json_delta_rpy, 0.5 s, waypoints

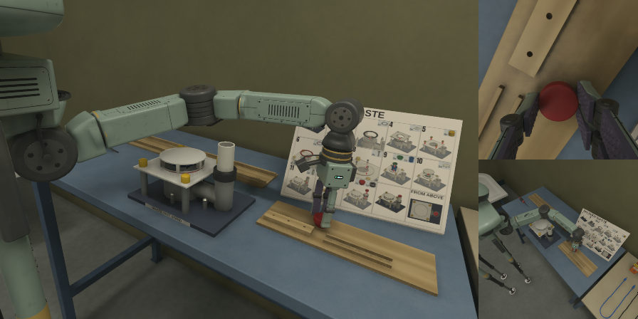R 591 -494 889, 0 0 -100, 87 50 0, 40. Base. Camera -26 -599 1252, 81 46 -37, 52 -85 7

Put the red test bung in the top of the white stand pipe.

{"arm": {"position": {"x": -2.1, "y": 3.4, "z": 18.0}, "rotation": {"roll": -0.2, "pitch": 0.0, "yaw": -0.5}, "grip": 0.26}}
